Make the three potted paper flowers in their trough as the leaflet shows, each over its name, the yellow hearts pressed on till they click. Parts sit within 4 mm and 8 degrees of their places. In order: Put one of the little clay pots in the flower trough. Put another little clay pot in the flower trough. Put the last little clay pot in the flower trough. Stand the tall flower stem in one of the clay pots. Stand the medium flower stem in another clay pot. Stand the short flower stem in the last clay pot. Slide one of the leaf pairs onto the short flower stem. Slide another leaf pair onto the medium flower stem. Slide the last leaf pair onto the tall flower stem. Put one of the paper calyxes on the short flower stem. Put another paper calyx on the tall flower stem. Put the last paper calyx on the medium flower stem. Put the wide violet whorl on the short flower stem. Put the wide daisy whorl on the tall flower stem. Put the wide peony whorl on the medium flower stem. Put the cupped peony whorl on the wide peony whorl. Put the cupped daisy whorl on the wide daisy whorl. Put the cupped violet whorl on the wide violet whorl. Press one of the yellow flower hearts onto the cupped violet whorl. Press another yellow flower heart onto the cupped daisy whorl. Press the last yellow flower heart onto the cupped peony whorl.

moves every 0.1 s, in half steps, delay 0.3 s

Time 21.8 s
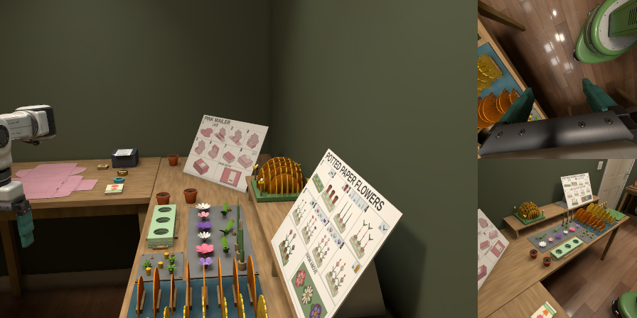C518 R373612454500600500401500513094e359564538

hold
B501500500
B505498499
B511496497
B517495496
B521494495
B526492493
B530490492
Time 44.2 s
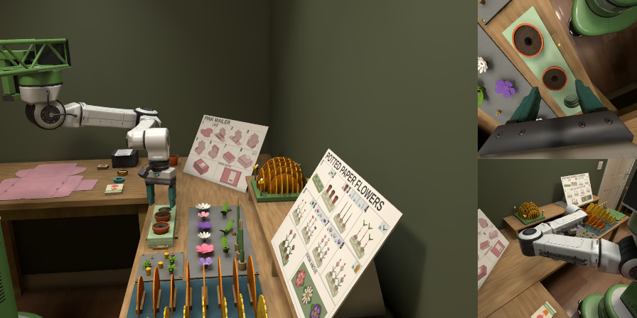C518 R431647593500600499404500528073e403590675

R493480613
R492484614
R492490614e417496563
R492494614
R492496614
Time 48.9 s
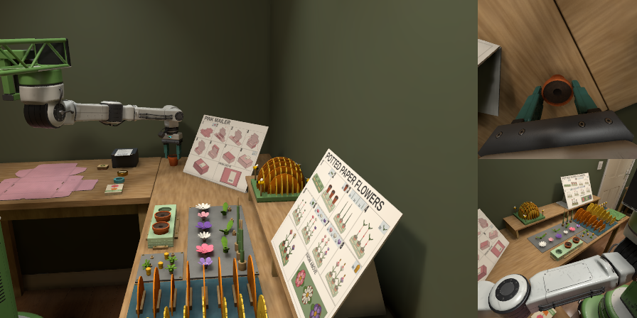C518 R413662775500600500404500528056e359589710

R504438426e420480523
R506450402
R506464390
R507472387
R507480384
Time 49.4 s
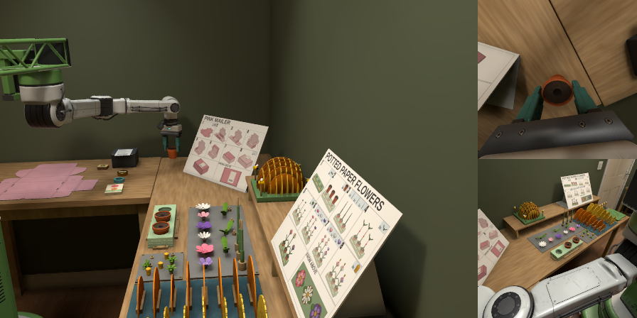C518 R414648767500600500404500528056e346583715

R509482383
R509486383
R507488384
R509490383e502510499
R509492383
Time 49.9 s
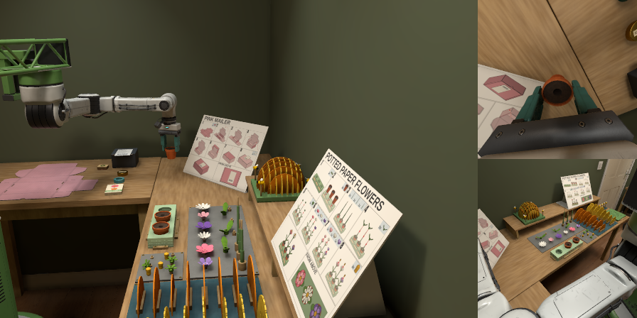C518 R417641738500600500404500528056e334581717

R509494383
R507494384
R509496383
R509496383
R507498384
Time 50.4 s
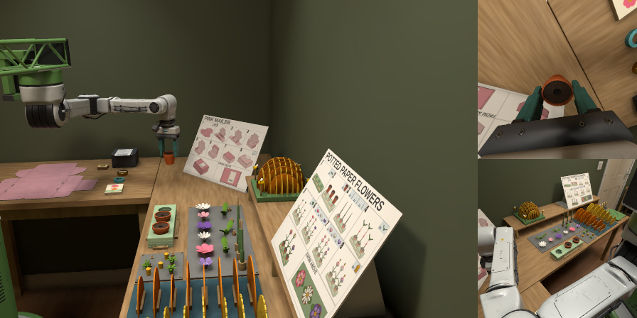C518 R420639708500600500404500528056e334582717

R507498384e553514487
R507500384
R508502386
R508504386
R507504384
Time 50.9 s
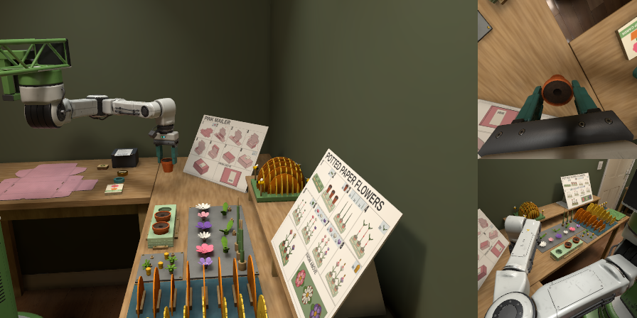C518 R423638675500600500404500528056e349584714

R507506384
R508508386
R508510386e586516447
R507514387e584520441
R507520387e581522435
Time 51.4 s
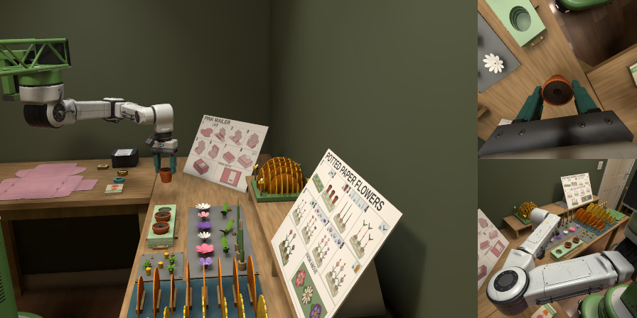C518 R426639648500600500404500528056e365585709

R506528390e576522432
R506536415e555526443
R504542446e529530463
R502532476500500500500
R500514490
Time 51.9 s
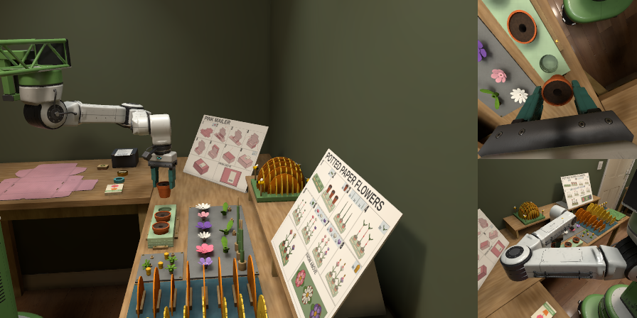C518 R429644619500600500404500528056e387590694

hold
hold
R500516500
R500534500
R498542501
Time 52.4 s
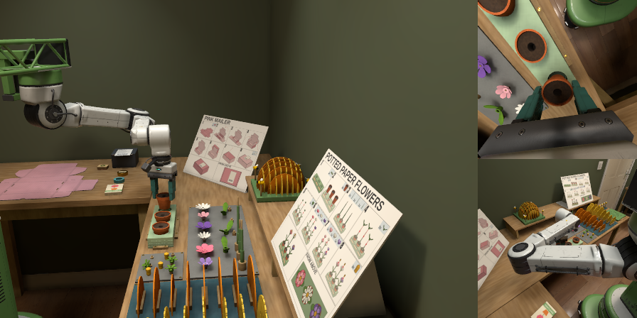C518 R429651611500600500404500528056e391594688

R498538501
R500524500
hold
hold
hold
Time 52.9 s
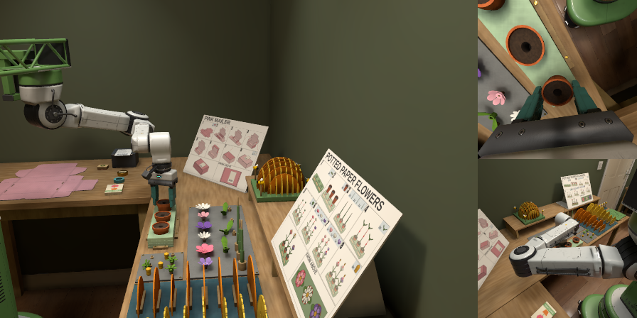C518 R429658611499600500404500528056e390598688

R500498500500500500511
hold
hold
hold
hold
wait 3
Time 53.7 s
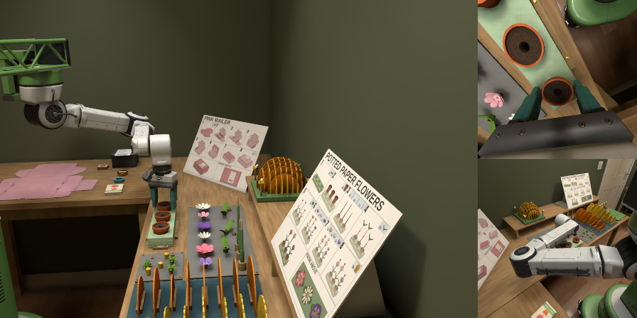C518 R429659611500600500404500528067e390598688

R500480500
R503458500
R516444501
R530440503
R544430502
R552422503e522456489
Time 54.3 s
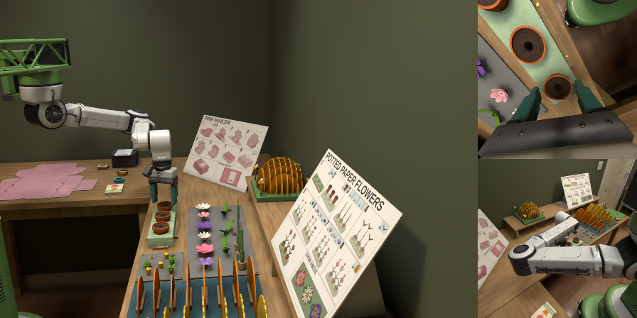C518 R431652611500600500404500528067e391594688

R555416503
R554418502
R547430502
R534448502
R517472502
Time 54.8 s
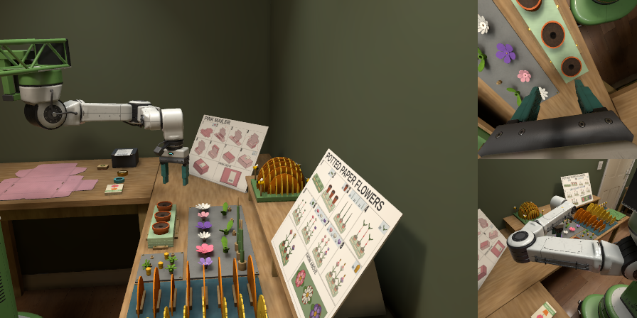C518 R442635613500600500404500528067e396585686

R506488501
hold
hold
hold
hold
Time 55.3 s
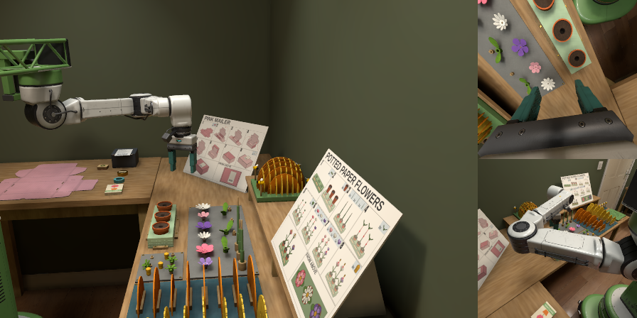C518 R448625613499600500404500528067e399577683

hold
R500502500
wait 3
B498499500
B491497499
B481493498
B472489497
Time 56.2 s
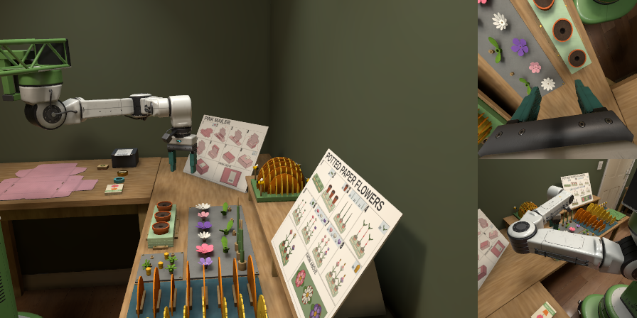C518 R448626613500600500404500528067e399577683

B464485497
B456483496
B450481495
B446479494
R500500500 B444478494
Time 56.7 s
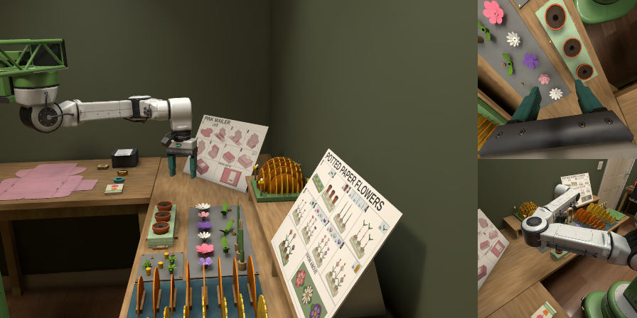C518 R450626597500600500404500529067e401577670

B443478494
B444479495
B447480495
B451481495
B458483496
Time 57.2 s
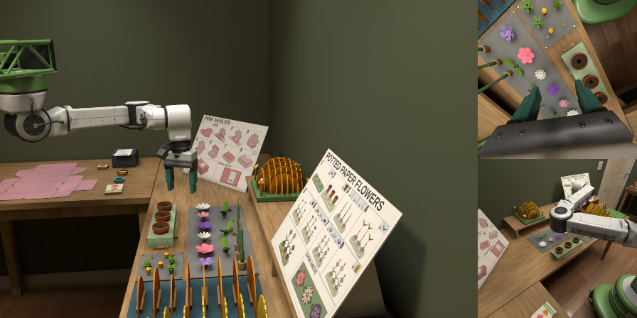C518 R453626561500600500405500531067e406577637

B466486497
B474490497
B483494498
hold
hold
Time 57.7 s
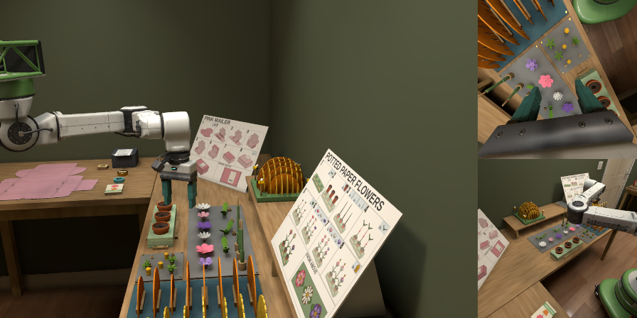C518 R455626534500600500406500533067e410577608

hold
hold
hold
Re500470503
Re498442504
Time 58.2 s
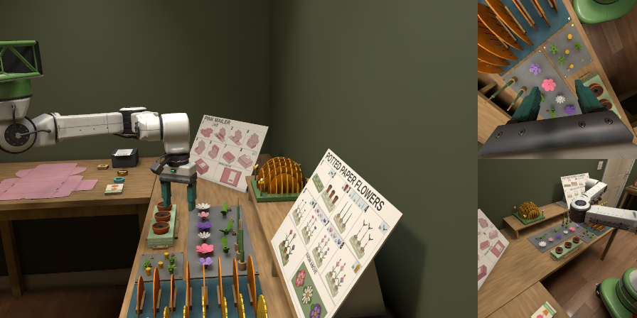C518 R455626531500600500406500533067e410577604

Re497428502
Re496426498
Re495428494
Re494424489
R500498500e495432486
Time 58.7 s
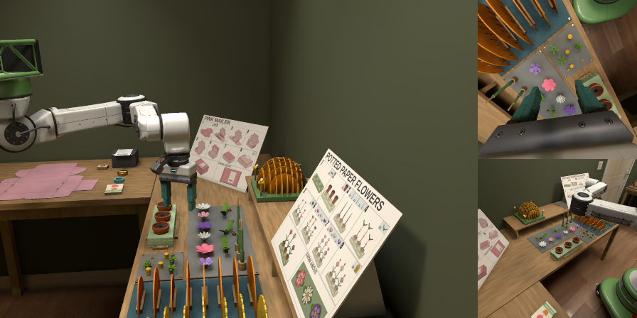C518 R455626531499600500406499533067e410564604

Re497460490
hold
hold
R527490509500500500460
R557480519500500500460
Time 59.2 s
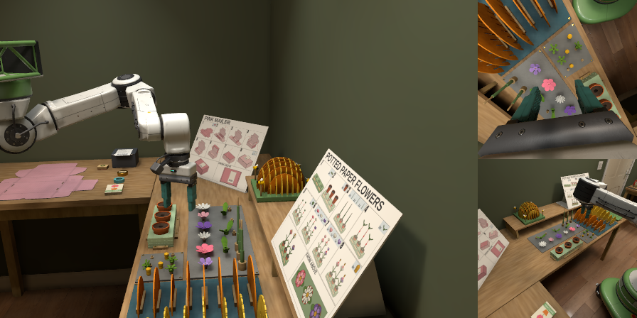C518 R455626531499600500406499533067e409551602

R583472530500500500460
R595468536
R602468535499500498465
R605472536
R603480537
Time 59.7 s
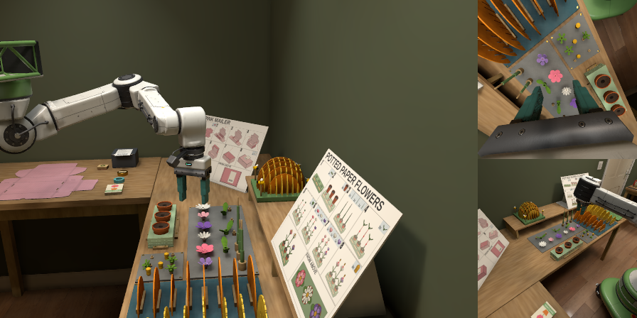C518 R468622536499600500406499533055e410551600

R598490536
R573512527
R545528516
R519526505
hold
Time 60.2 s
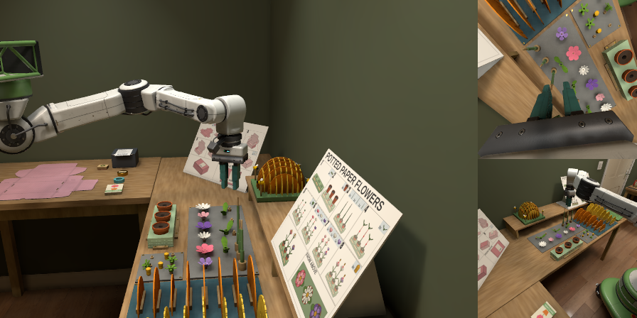C518 R493617546499600499406500533024e417555589

R500500500
hold
hold
hold
hold
R500498497
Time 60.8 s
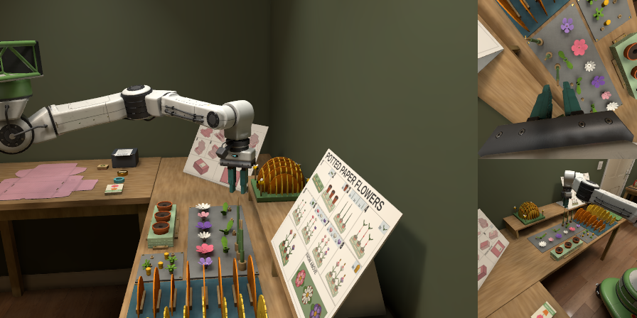C518 R497621548500600499406500533024e420558585

hold
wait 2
R498518501
R498540501
R500554503
R500556500
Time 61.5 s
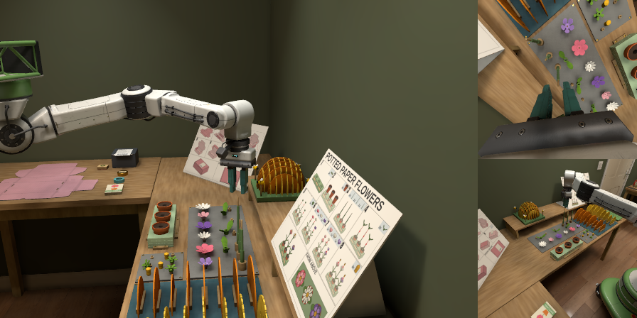C518 R497621547500600499406500533024e420558585

R500550500
R500544500500500500483
R500526500
hold
R500500500
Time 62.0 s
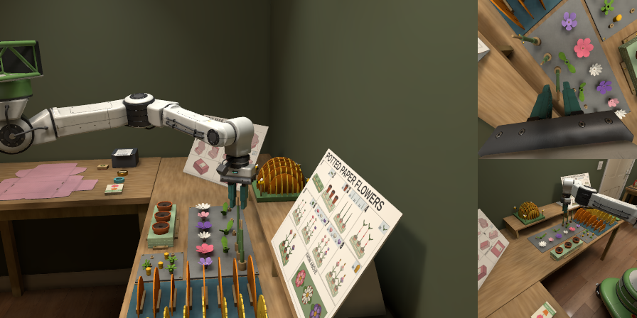C518 R497634548500600499406500533024e420565585

hold
hold
hold
hold
R500498500500500500497
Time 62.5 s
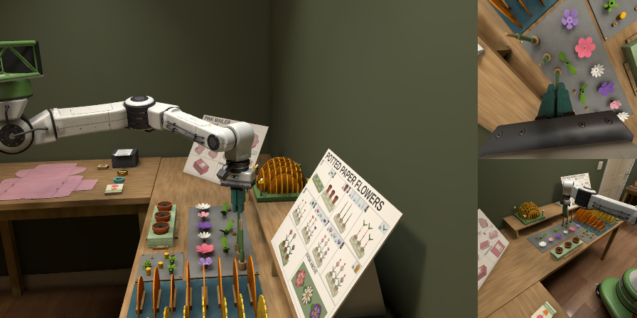C518 R497636548500600500406500533007e420567585

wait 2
R499464498
R497428500
R489404506
R477402515
R453410534
R429428549
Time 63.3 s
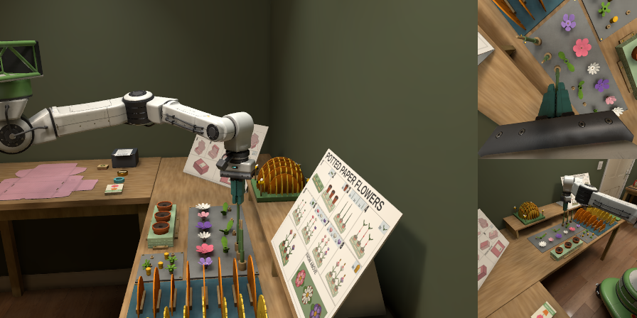C518 R497627548500600500406500533007e420563586

R415452560
R407470563
R401486565
R400496566
R401504568
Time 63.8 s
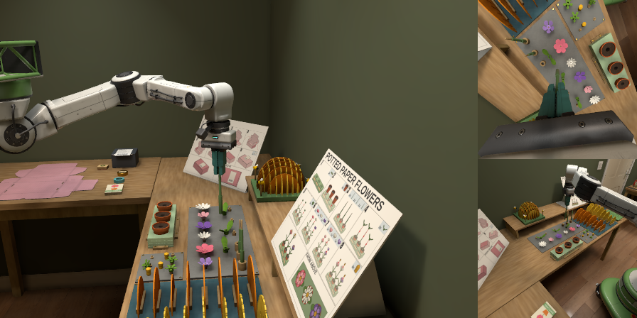C518 R481608558500600500406500533007e409549600

R401510568
R400516566e404488566
R401522565
R404528566
R410536561
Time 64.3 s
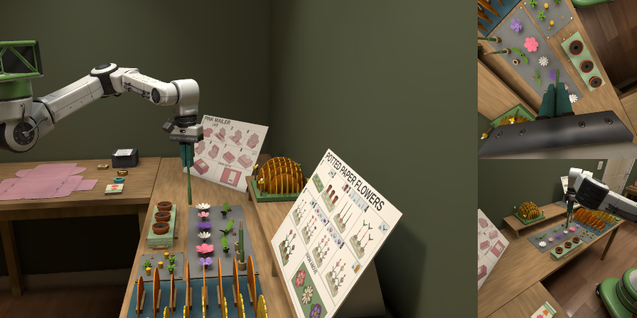C518 R455608575500600500406500533007e386544621

R431544545
R458546527
R481532512
R494516505
hold
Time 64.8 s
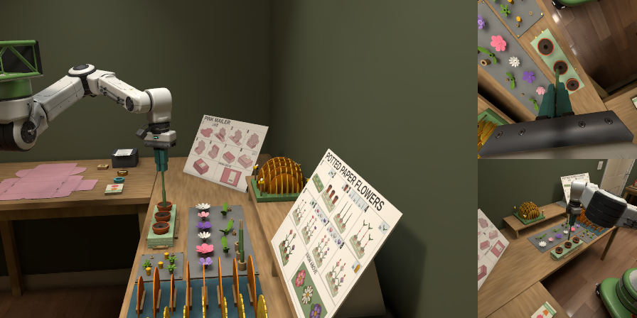C518 R433618588500600500406500533007e362545633

hold
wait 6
R499502498
R500504497
R500510497
R500516500
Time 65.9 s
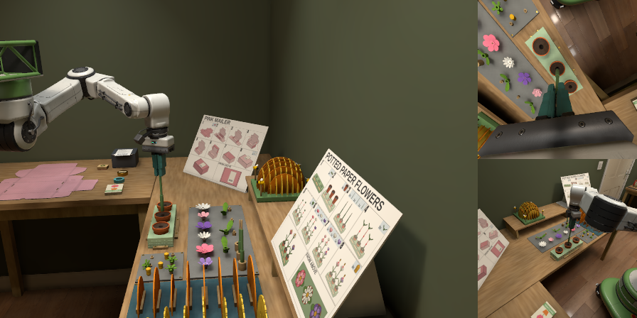C518 R432621589500600500406500533007e360548635

R500528500
R499540498
R499546498
R500544500
R500526500
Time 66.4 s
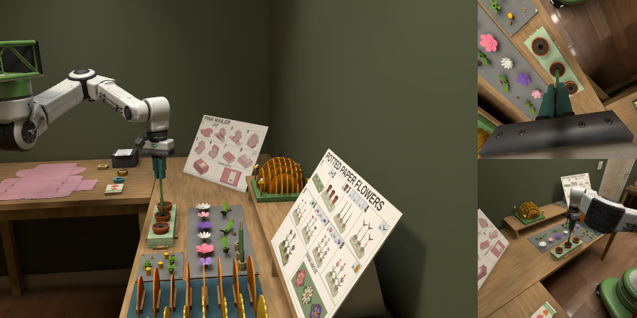C518 R432626589500600500406500533007e361551635

R500510500
hold
hold
R500498500501498502511
hold
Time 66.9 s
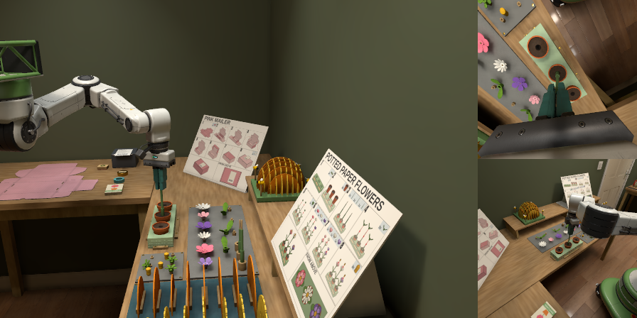C518 R432633589500600500406500533007e362555636

R500500500500500500500
hold
hold
hold
hold
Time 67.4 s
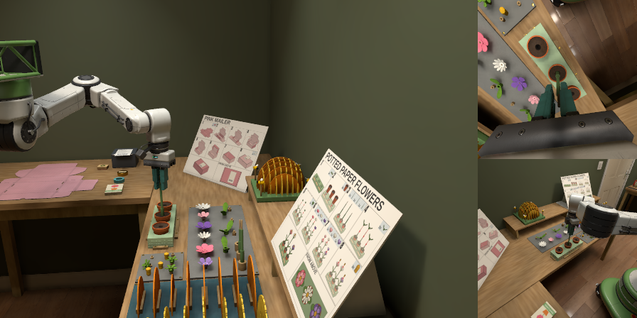C518 R432633589499600500405499533018e362555636

hold
hold
hold
hold
R500474500
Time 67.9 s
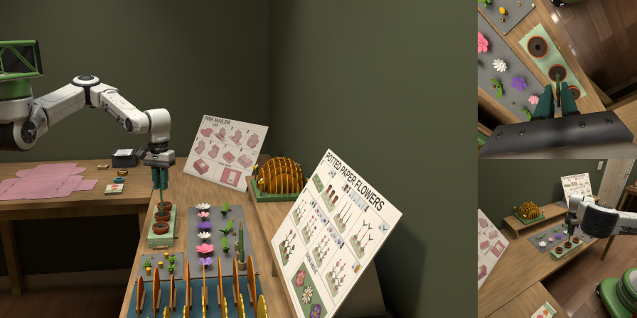C518 R432633589499600500405499533018e362555636

R500444500500500500506
R500416497
R504402495
R510392490
R517390482e510472487
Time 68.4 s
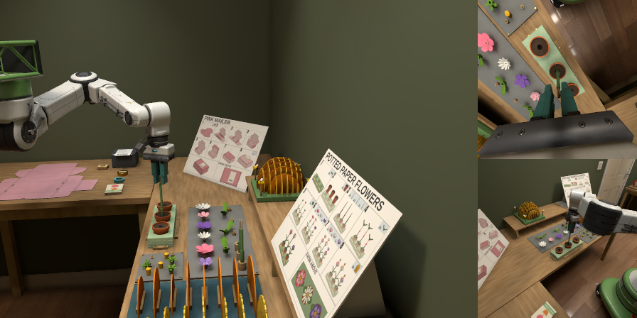C518 R432623589499600500405500533018e361549635

R525394471e529482483
R537404459e545476473
R552420443e572490465
R563442431e587498456
R572472423e593498447
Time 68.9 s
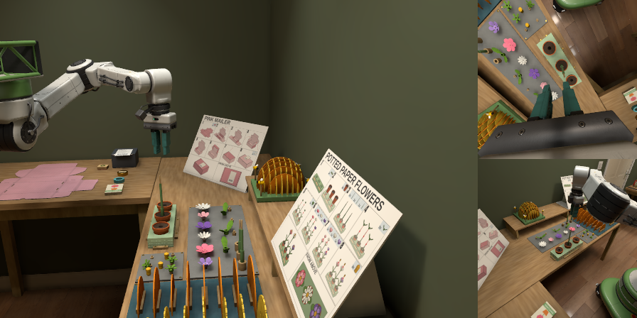C518 R437596584500600500405500533024e365539630

R575492417
R577512416
R575524417
R575536420
R573542421
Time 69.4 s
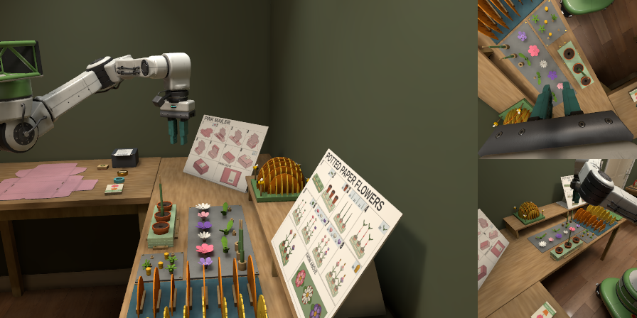C518 R454589567499600500405499533024e384539620

R570548424
R569552425500500497500
R570558427
R568560428
R567564429
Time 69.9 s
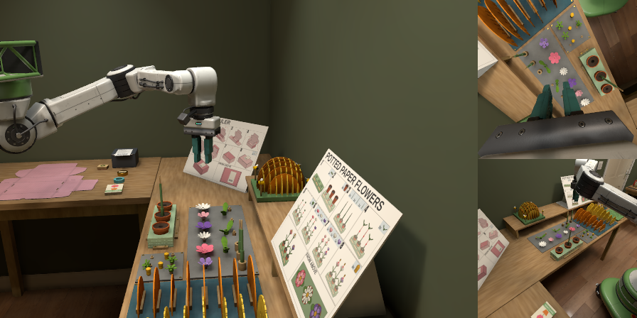C518 R473598547499600500405499532024e406544602

R565566430
R563570434
R558572441
R544570456
R527560472
